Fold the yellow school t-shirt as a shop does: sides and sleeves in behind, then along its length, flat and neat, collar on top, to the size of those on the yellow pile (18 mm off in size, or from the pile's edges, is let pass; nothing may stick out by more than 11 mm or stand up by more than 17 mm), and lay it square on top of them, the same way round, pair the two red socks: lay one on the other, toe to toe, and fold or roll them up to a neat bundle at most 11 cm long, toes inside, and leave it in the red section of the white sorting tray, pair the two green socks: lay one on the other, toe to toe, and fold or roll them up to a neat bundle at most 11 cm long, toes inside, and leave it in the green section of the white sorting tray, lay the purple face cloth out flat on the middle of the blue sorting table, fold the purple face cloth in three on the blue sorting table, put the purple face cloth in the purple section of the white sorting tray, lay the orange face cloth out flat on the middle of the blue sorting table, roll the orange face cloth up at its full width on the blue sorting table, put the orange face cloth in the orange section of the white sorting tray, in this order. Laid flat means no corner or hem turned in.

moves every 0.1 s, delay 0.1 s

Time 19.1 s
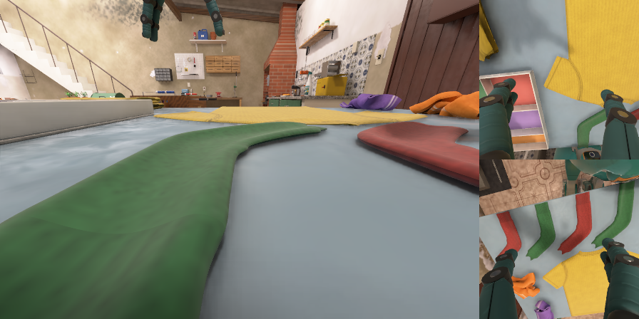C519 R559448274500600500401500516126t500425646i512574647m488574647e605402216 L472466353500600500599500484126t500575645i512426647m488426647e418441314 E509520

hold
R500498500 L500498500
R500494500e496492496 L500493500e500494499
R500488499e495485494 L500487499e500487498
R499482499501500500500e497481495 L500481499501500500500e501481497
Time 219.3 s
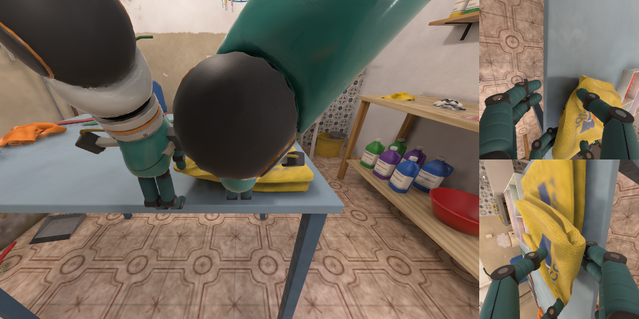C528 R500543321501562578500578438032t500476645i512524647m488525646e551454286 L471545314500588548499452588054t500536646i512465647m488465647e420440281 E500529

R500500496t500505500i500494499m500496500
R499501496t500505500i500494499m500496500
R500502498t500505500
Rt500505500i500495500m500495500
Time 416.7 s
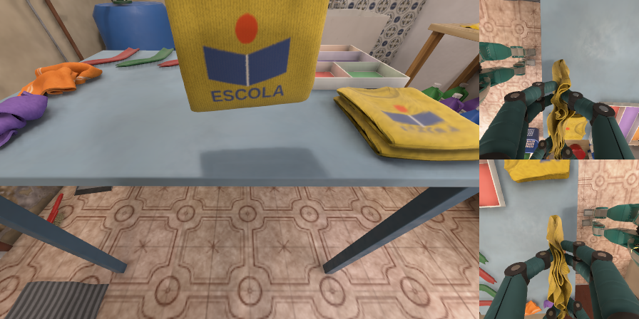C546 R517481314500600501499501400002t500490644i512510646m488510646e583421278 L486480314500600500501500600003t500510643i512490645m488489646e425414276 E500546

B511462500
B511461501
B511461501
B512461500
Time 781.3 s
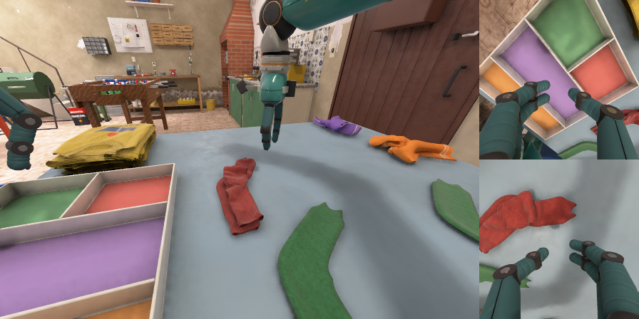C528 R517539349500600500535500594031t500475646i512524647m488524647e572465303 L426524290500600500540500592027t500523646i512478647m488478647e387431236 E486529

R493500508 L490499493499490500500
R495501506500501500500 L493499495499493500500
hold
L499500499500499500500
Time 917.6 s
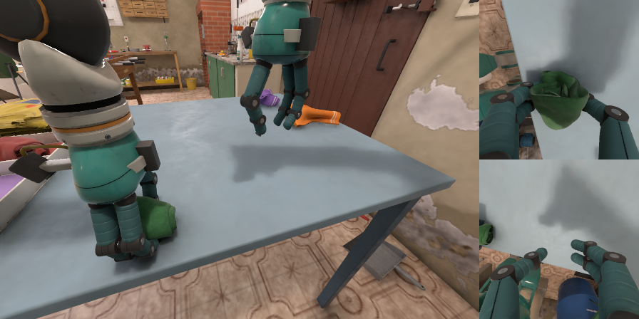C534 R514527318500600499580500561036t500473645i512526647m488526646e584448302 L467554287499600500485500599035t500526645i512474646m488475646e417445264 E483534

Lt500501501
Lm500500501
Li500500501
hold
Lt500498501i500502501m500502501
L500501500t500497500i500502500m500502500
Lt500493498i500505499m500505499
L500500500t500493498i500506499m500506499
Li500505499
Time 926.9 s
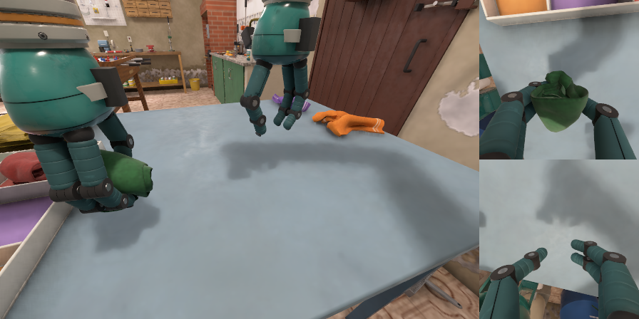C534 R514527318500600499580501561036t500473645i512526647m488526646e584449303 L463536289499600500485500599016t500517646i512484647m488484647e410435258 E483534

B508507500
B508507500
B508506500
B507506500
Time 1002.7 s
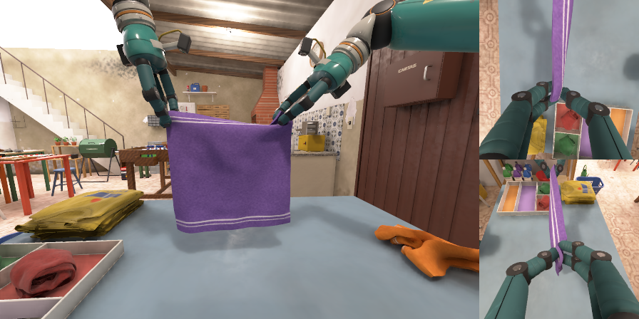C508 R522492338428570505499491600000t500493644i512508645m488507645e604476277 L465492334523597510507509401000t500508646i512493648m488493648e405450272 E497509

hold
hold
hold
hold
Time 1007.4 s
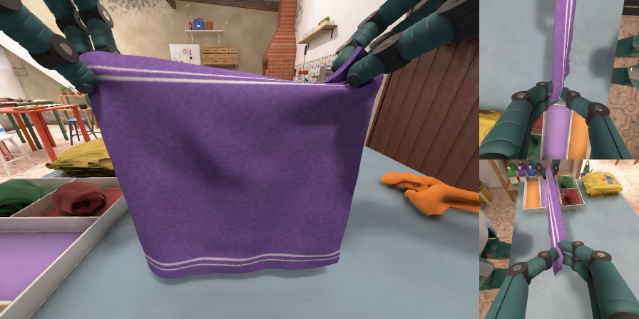C524 R526498292429570512510494599000t500493644i512508645m488507645e629469246 L467498292523597510505509401000t500508646i512493648m488493648e384443260 E500524

R502513521500501500500 L499511520
R502513520 L499513519501499500500
R501513519500501500500 L500514518
R500514518 L500515518e505506506
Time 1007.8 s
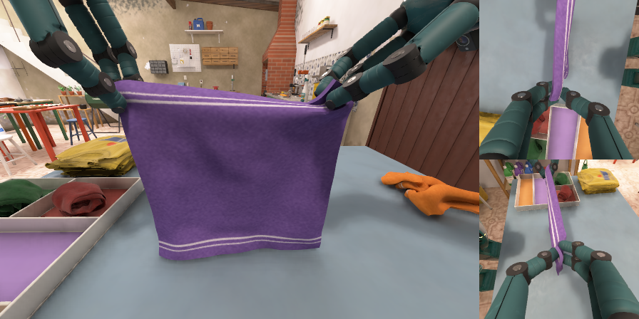C524 R526503301429570512511494599000t500493644i512508645m488507645e627474250 L468503300524597511506510401000t500508646i512493648m488493648e386447263 E500524

R499515518500501500500 L500516518e505506506
R499515517 L500516518e504507507
R499517516499501500500 L500518517
R500515517500501500500e494507508 L500515517
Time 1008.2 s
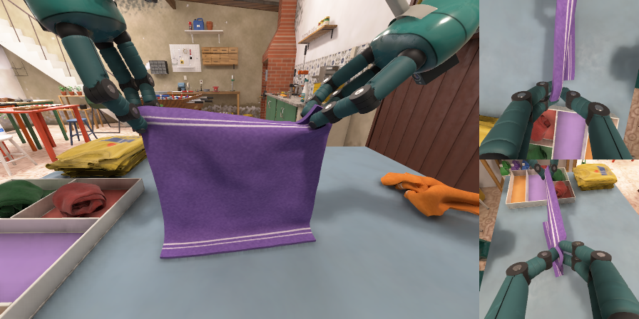C524 R526510308429570512512495599000t500493644i512508645m488507645e624479253 L468511308523597510505509401000t500508646i512493648m488493648e388450267 E500524

R500513517 L500514516501499499500
R499516516500501500500 L500517516
R499517517 L499518516
R499517518500501500500 L499517517
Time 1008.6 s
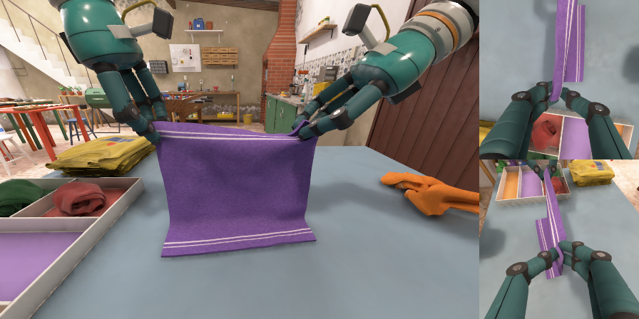C524 R525517315429570513513495599000t500493644i512508645m488507645e621483257 L468517315524596511506510401000t500508646i512493648m488493648e390454269 E500524

R500517517500501500500 L499516517
R501517516 L500515517
R500517516500501500500 L500515517501499500500
R499516516500502500500 L500516517
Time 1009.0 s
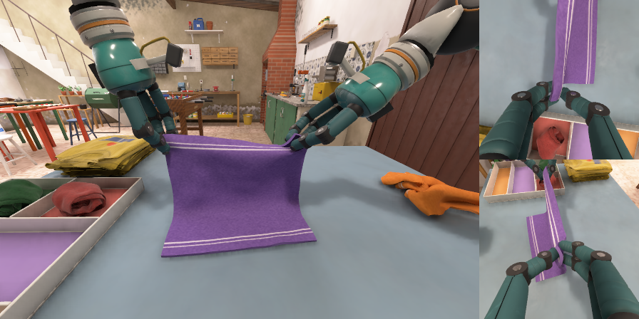C524 R525524322429569513514495599000t500493644i512508645m488507645e617487260 L467524322524596512507510401000t500508646i512493648m488493648e393459272 E500524

R500517516 L500517517
R500517516 L500516518
R500516516499501500500 L500515518
R500515516 L500515517500499500500
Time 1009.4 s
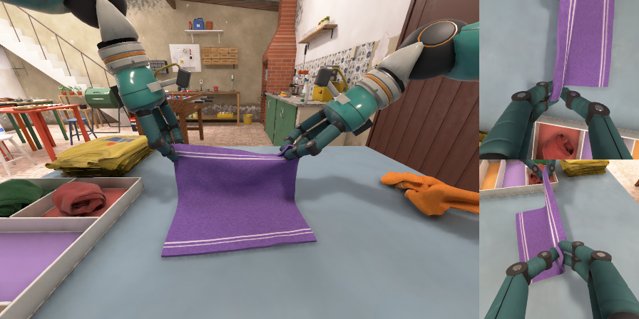C524 R525531329430570514516496599000t500493644i512508645m488507645e613492263 L467531330524596512507510401000t500508646i512493648m488493648e397463275 E500524

R501515516500501500500 L500517516
R501516517 L500517516
R501518517500502500500 L499517517
R500517517 L500517517501499500500
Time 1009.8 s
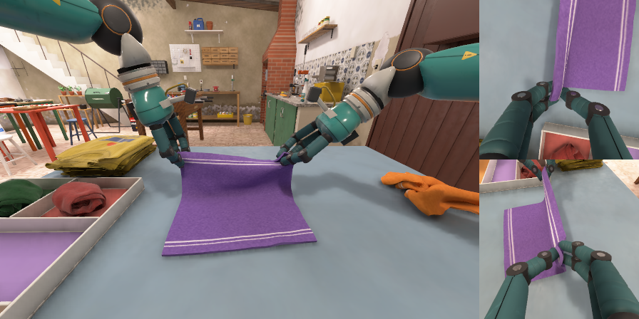C524 R525538337429569515517497598000t500493644i512508645m488507645e608495265 L467538337524596512508510401000t500508646i512493648m488493648e401469278 E500524

R500516517 L500517516
R500516517500501499500 L500517516
R500516517500502499500 L500517516
R501515517500502500500 L500516516500499499500
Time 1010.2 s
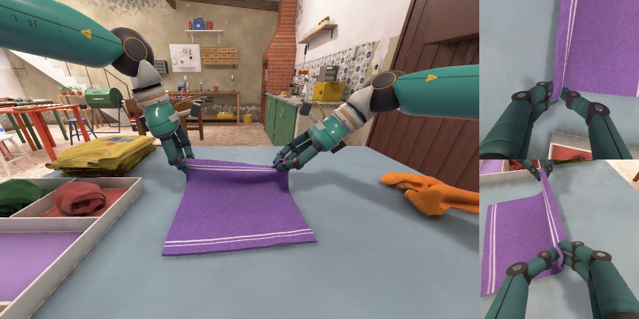C524 R526546344430570516519497598000t500493644i512508645m488508645e601499269 L468546344524596512509510401000t500508646i512493648m488493648e407474281 E500524

R501515517 L500515517
R501516516500501500500 L500515518501499500500
R501515514 L501514516
R501513513500502500500 L500512513
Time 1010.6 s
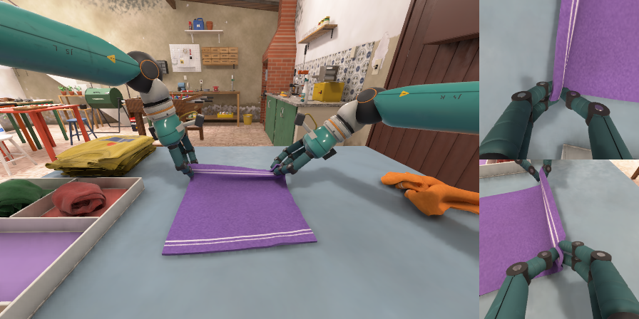C524 R526552351430570516520497598000t500493644i512508645m488508645e594501272 L468552351524596513510511401000t500508646i512493648m488493648e413479283 E500524

R500509510 L499509509
R499505507 L499506507
R500502504 L499503504
hold
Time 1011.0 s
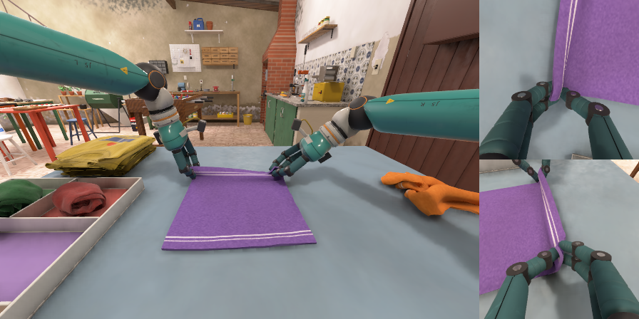C524 R526555354430569517521497598000t500493644i512508645m488508645e590502274 L468555354524596513510511401000t500508646i512493648m488493648e417481284 E500524

L500501500
hold
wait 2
R499501501t500505498m500496499 L500499501t500488495i500510495m500510496
R499501502t500499500i500500499m500501500 L500499502t500493497i500506496m500505497
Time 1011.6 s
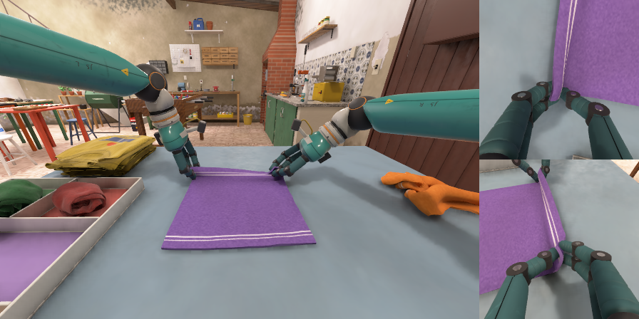C524 R526555354430569517522497598000t500493644i512508645m488508645e590502274 L468555354524596513510511401000t500508646i512493648m488493648e417481284 E500524

R499500503t500491501i500507501m500507501 L500500504t500507499i500493498m500493499
R499499504i500506501m500506501 L500500504t500502499i500499498m500499499
R500499504t500485502i500514502m500514501 L500500504t500511500i500490499m500491499
R502498504t500495501i500505501m500505500 L499500504t500504500i500496500m500496500
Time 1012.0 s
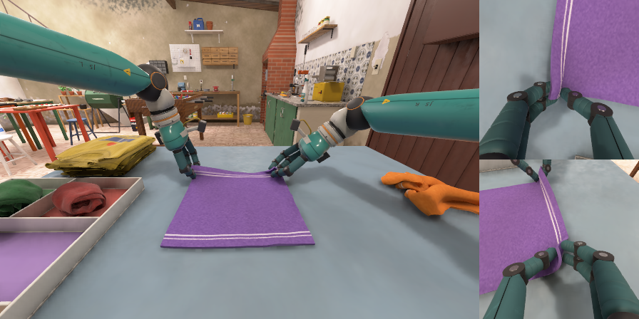C524 R525555355430570517522497598008t500487645i512512646m488512646e588502275 L468555356524596513510511401004t500511645i512490646m488490647e418482284 E500524

R504497503t500490500i500510500m500510500 L497500503t500511500i500489500m500489500
R506496502t500494500 L494499502t500511500i500489500m500489500
R509496500 L491499501t500509500
R511496499 L489498500
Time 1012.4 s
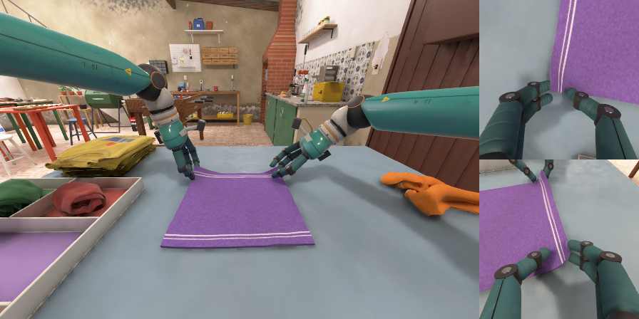C524 R528554356430570517522497598031t500475645i512523646m488523647e589501275 L466555357524596513510511401027t500523646i512479646m488479647e418482284 E500524

R513496499499500497500 L489496499500500501500
R513494500499500495500 L489494499500500502500
R512491500500500493500 L490491499500500503500
R511489498500501490500 L491489499499500504500
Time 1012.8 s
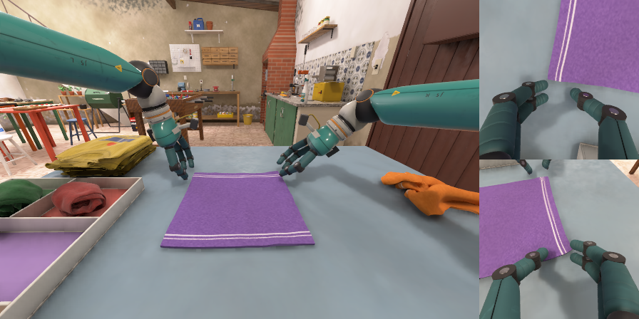C524 R533551356434573517522497598033t500474646i512525646m488525647e592498275 L461553357523597513510511401033t500526646i512475646m488476647e415480283 E500524

R507487497500501488500 L495486498499501505500
R502486497500501486500 L499484497499501505500
R497486497500501484500 L504483497500501506500
R492485497500502483500 L508484498500501506500
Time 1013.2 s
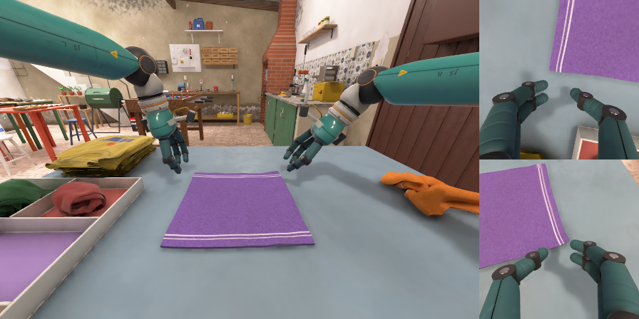C524 R535546355449584518522493597033t500474646i512525646m488525647e594489276 L459547356516598512508511401034t500526646i512475646m488475647e415475284 E500524

R489487498499502484500 L510486497499500507500
R488489499499501484500 L512488497499500506500
R489491500500501486500 L511490498499501505500
R491494499500501490500 L508494499500501504500
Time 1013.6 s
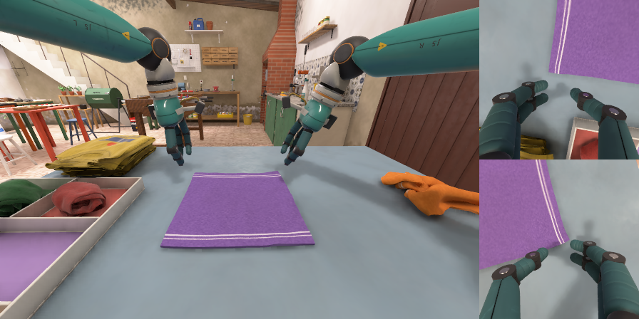C524 R532541354471594518522488597033t500474646i512525646m488525647e588481281 L464541355507599512506511401034t500526646i512475646m488475647e420470286 E500524

R495497499500501494500 L505496500500500503500
hold
L500500500
hold
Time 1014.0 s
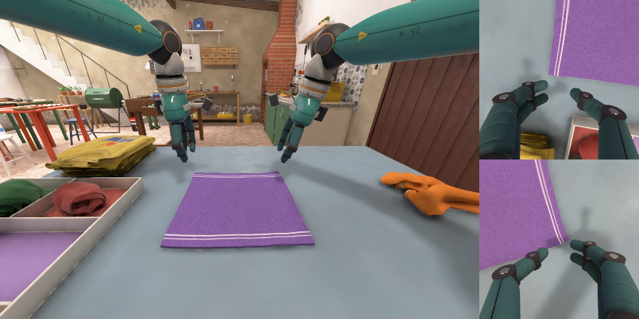C524 R530540354478596519522486597033t500474646i512525646m488525647e586479282 L465540354503599511506511401034t500526646i512475646m488475647e422470286 E500524

R500500499 L500500499
R499500494499499500500 L501500494e496495499
R498500488499498498500 L502500488499501500500
R497500481498497497500 L504501481
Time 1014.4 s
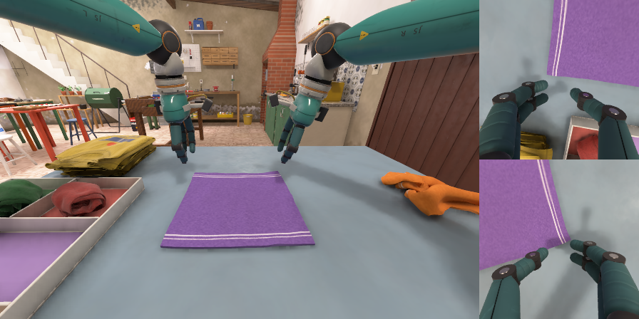C524 R530540351479596518521487597033t500474646i512525646m488525647e587479281 L465540352503599511505511401034t500526646i512475646m488475647e421468286 E500524

R496500475498497496500 L506503474498501500500
R496501473497496495500 L505502472498501501500
R496502474497496496500 L504502472498501501500
R496503475497496496500 L505504473
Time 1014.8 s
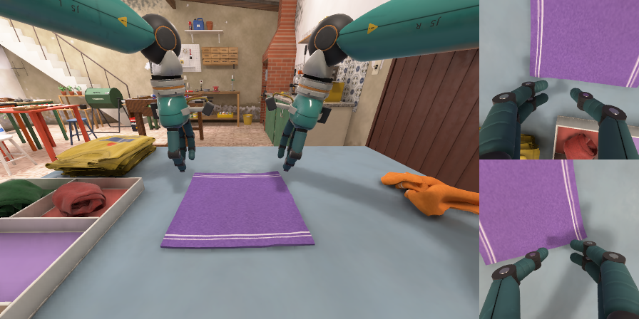C524 R528541341484598513515489598033t500474646i512525646m488525647e590478280 L468541340503600509504509400034t500526646i512475646m488475647e414466284 E500524

R497505474497496496500 L505506474498501500500
R497506474497496495500 L505505474498501501500
R498506475497497495500 L504505473498501501500
R497505475497497496500 L503505473498501501500
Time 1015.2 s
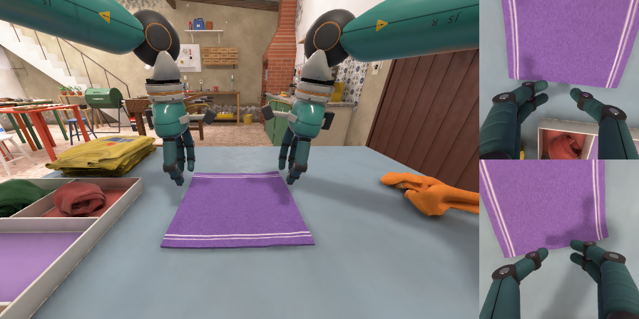C524 R527543329490599509509492599033t500474646i512525646m488525647e592478280 L470543329502600507502507400034t500526646i512475646m488475647e410466282 E500524

R498505474498497496500 L502505474498501500500
R498507473498497497500 L503506472498501500500
R499507472498497497500e504498498 L503507471
R499508472498497497500 L502507472499501501500
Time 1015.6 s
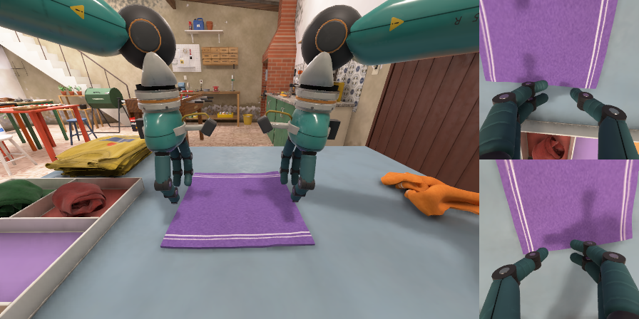C524 R526546318495600506504494600033t500474646i512525646m488525647e594478279 L471546317501600505501505400034t500526646i512475646m488475647e406466281 E500524

R498509473498497497500 L502507473498501501500
R499511476497498497500 L503511476
R499511480498498497500 L503514480e500503500
R499513485 L503515485499501500500
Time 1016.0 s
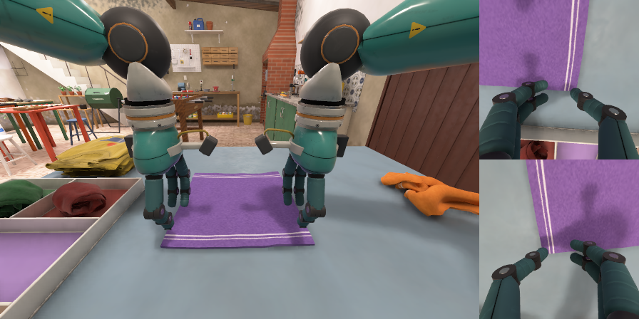C524 R526550307499600503500497600033t500474646i512525646m488525647e595479278 L472550306501600503500503400034t500526646i512475646m488475647e405467280 E500524

R499515490 L503515490
R500514494499500500500 L502514494
R500511497 L501511497
R500506499 L500506499
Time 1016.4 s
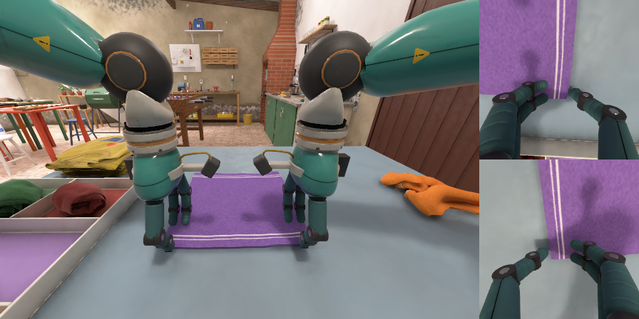C524 R525556304500600502500498600033t500474646i512525646m488525647e595482278 L472556303500600503500503400034t500526646i512475646m488475647e406470280 E500524

hold
R500500500
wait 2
R500501500 L500501500
R500502500 L500502500
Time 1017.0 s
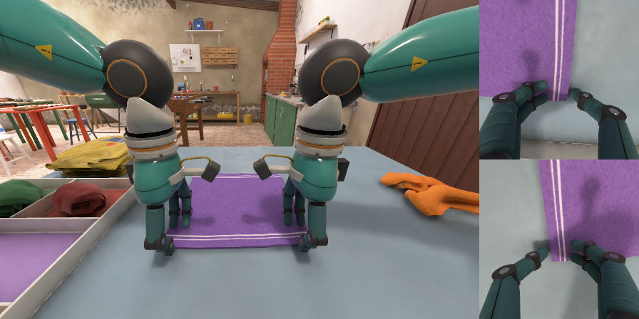C524 R525556304499600502500498600033t500474646i512525646m488525647e595483278 L472557303500600502500502400034t500526646i512475646m488475647e406470280 E500524

R500502500 L500503500
R500502500
R500502500 L500502500
R500503500 L500503500m500499500
